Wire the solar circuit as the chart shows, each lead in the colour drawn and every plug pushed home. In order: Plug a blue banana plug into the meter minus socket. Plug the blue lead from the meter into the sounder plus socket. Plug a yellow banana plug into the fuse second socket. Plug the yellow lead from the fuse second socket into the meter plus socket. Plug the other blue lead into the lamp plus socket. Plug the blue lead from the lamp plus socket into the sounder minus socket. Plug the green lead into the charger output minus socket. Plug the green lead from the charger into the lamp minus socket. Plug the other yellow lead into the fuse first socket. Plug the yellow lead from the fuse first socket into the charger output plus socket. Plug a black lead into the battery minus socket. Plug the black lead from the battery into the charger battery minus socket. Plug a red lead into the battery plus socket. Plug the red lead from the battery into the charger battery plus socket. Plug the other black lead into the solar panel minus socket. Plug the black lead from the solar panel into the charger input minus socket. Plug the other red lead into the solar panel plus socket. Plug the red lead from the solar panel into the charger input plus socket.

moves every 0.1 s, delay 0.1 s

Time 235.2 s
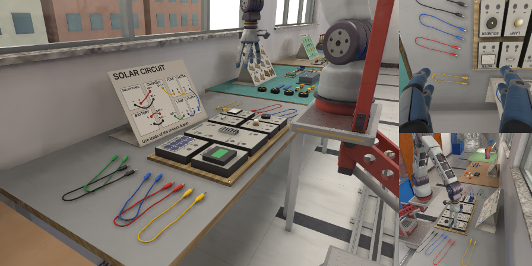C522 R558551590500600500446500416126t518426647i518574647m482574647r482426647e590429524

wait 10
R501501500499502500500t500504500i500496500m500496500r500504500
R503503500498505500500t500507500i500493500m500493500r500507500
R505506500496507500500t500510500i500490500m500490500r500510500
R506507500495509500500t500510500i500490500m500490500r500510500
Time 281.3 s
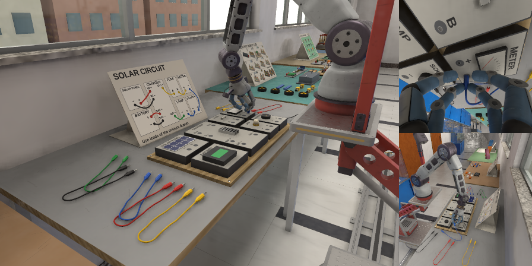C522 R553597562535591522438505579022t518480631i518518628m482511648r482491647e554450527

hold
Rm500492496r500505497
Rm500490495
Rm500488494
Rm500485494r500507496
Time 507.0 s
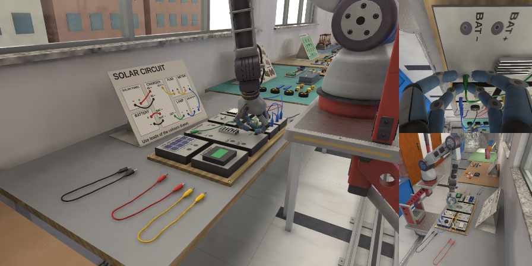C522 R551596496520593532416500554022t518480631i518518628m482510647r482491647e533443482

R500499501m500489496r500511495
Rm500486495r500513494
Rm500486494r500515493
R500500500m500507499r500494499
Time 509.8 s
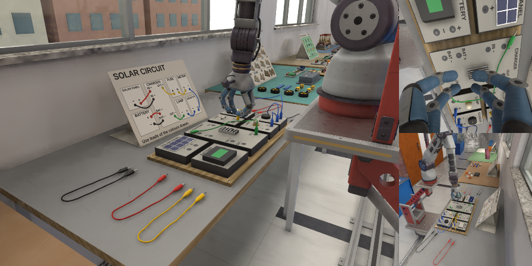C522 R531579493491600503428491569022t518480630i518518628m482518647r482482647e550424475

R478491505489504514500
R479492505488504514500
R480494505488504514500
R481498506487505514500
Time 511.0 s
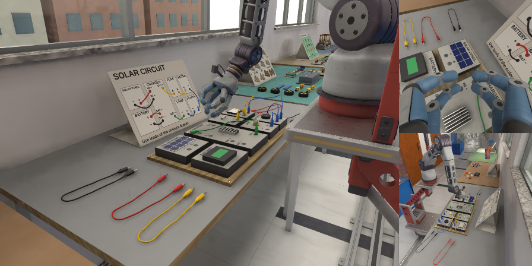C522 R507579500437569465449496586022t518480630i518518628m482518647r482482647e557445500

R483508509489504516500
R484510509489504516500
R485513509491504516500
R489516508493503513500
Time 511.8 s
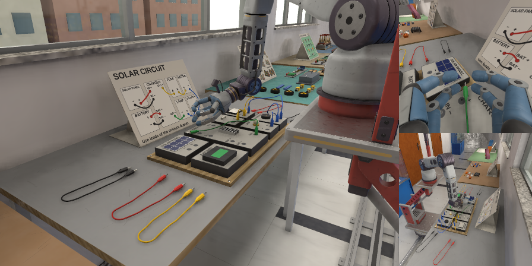C522 R497589506417539460456499590022t518480630i518518628m482518647r482482647e556472514

R500503500
hold
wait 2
R500501500
R499502500
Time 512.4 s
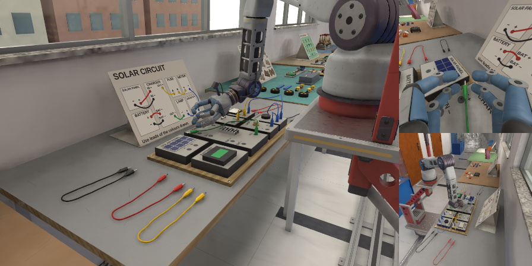C522 R497590506417539460456499590022t518480630i518518628m482518647r482482647e556472514

R499504500499500500500
R499506499499499501500
R499506499
R499506499
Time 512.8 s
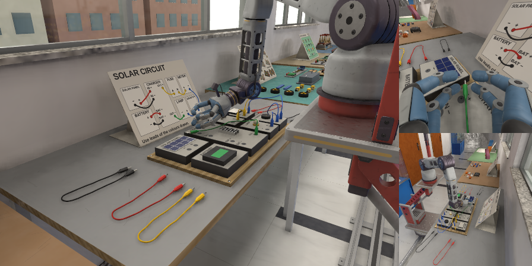C522 R497592505417538459455499589022t518480630i518518628m482518647r482482647e556475515

R499506499
R499507499499500500500
R499506499499499500500
R499505499
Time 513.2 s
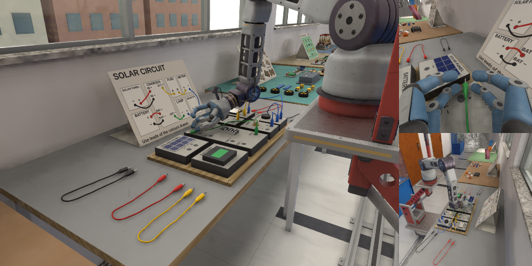C522 R497594505417538458455500589022t518480630i518518628m482518647r482482647e555478516

R499504499
R500504499
R500503500
R500502500
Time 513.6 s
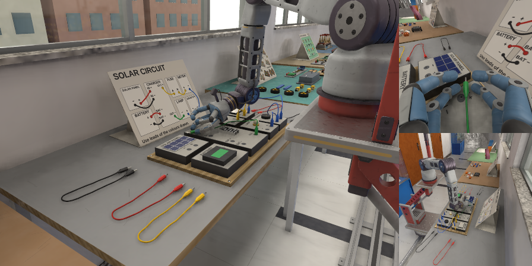C522 R496596505417538458454500589022t518480630i518518628m482518647r482482647e555479516

R500502500
R500502500
R500502501
R500502500
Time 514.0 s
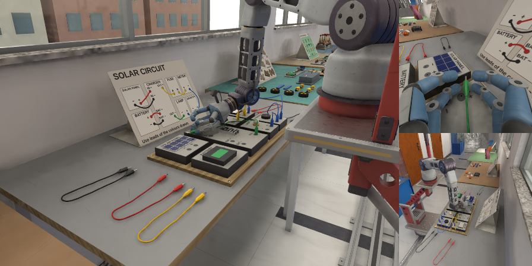C522 R496597505417538458454500589022t518480630i518518628m482518647r482482647e555480516

R500503500
R500500500
Rm500499500r500500499
hold
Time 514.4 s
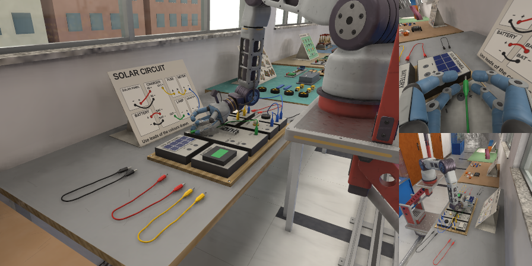C522 R496597505417537458454500589022t518480630i518518628m482518647r482482646e555480516

hold
hold
Rr500500501
hold
R500501499
R500502499
Rm500500501
Rr500499500
hold
Rr500498500
Rm500501500
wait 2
Rm500485495r500512497
Rm500485494r500514495
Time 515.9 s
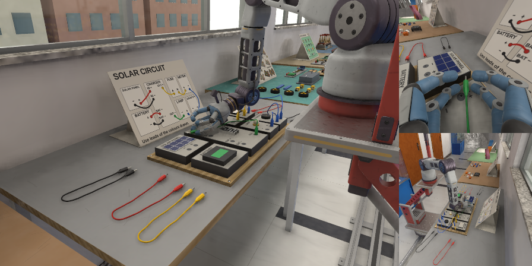C522 R496597505417537458455500589022t518480630i518518628m482518647r482482646e555480516

Rr500512496
Rm500491496r500509497
hold
hold
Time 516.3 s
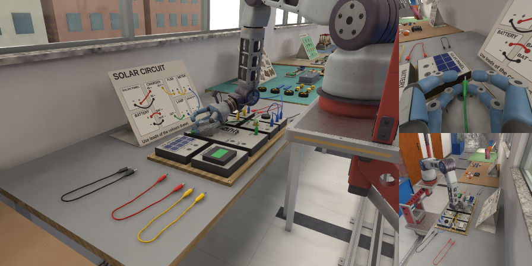C522 R496597504417537458454500589022t518480630i518518628m482510644r482487645e555480516

Rr499508497
R500501501500500500500r499508497
Rr499508497
Rr499508497
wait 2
R500497500
R501491500501500499500
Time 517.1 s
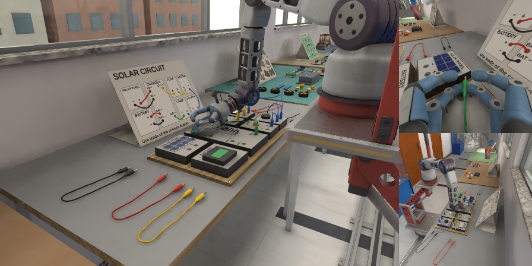C522 R496597505417537458454500589022t518480630i518518628m482510644r482487645e555480516

R502484499502499497500
R503479497504498495500
R505477496506498493500
R508476494508497491500
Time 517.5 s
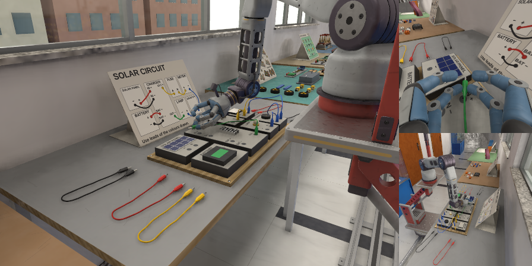C522 R498589504421545458453498588022t518480630i518518628m482510644r482487645e555469513

R511477492509497489500
R513478491510497488500
R513478490511497488500
R513477490512496488500
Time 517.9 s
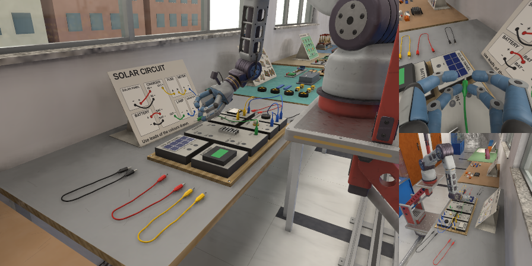C522 R503581500430562463449494586022t518480630i518518628m482510644r482487645e556450504

R512477489512495488500
R513477490513495488500
R513478489514495489500
R514478489514496489500
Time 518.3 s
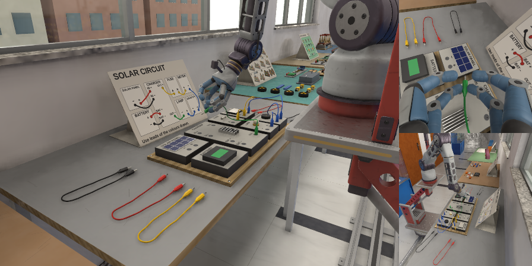C522 R509572496443578472442487580022t518480630i518518628m482510644r482487645e557433490

R514478489514495489500
R515478489515495489500
R516478490516495490500
R517480491516495490500
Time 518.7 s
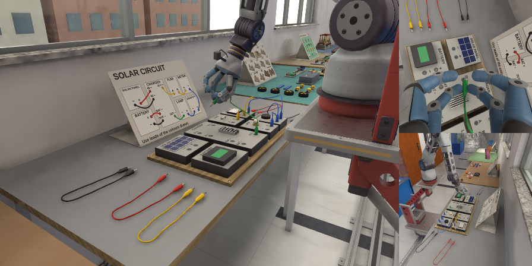C522 R515563493457589487435479573022t518480630i518518628m482510644r482487645e560418474

R520484494515496489500
R523490498514497488500
R526497504514498488500
R529502508513499487500
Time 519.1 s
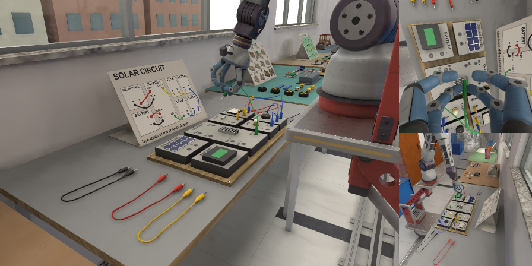C522 R525559493471596505428475565022t518480630i518518628m482510644r482487645e564411462

R530505510512500487500
R524504508510500490500
R514503503505500494500
R505502500
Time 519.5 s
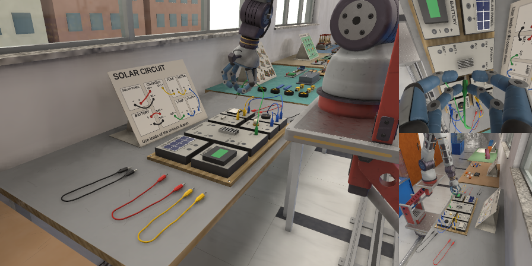C522 R535560496484597517425477561022t518480630i518518628m482510644r482487645e564410460

hold
hold
hold
hold
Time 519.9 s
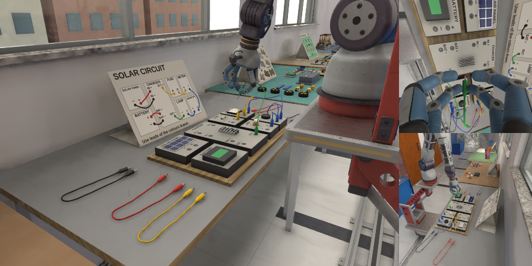C522 R535560496485597517424477562022t518480630i518518628m482510644r482487645e564410460

hold
hold
hold
hold
hold
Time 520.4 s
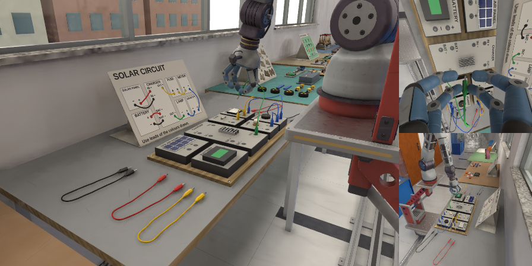C522 R535560496485597517424477562022t518480630i518518628m482510644r482487645e564410460

hold
hold
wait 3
R509504503503501496500
R517508507506502491500
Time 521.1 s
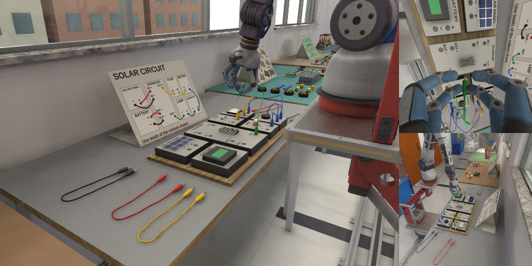C522 R536561496486597518424478562022t518480630i518518628m482510644r482487645e564410461

R522511511508502488500
R523511513509501487500
R524512514509500487500
R523513514508500487500
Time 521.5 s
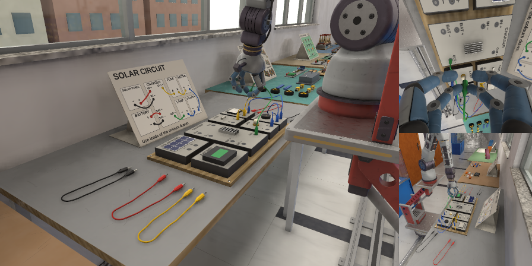C522 R546565502503595530422484560022t518480630i518518628m482510644r482487645e559414465

R521517513506501488500
R519521510503502490500
R518524508500502492500
R517525507498501494500
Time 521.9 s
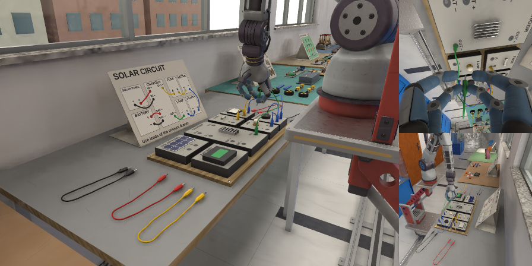C522 R554573507517593534421492561022t518480630i518518628m482510644r482487645e553422474

R516525505498501494500
R516525504498501494500
R514527503498501495500
R513528503498501496500
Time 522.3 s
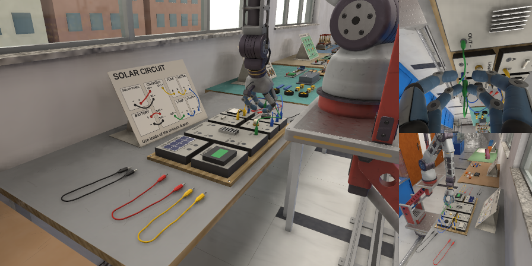C522 R561583509525592531422500562022t518480630i518518628m482510644r482487645e549432484

R508527501499501497500
R504524501
R502515500
hold
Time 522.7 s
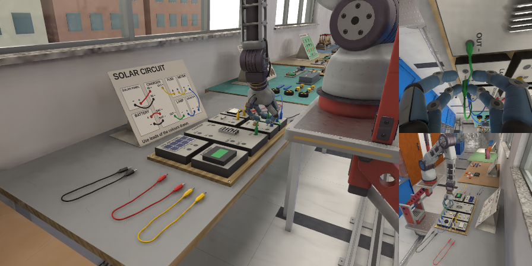C522 R563593509527592530422503563022t518480630i518518628m482510644r482487645e546441491

R500500500
hold
hold
R500497500
R500495500
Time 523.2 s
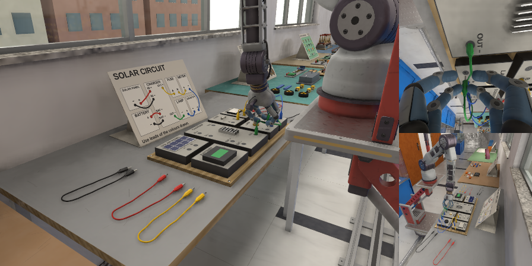C522 R563593509527592530422503563022t518480630i518518628m482510644r482487645e546441491

R500492500
R499490500
R500488500499500500500
R500488500
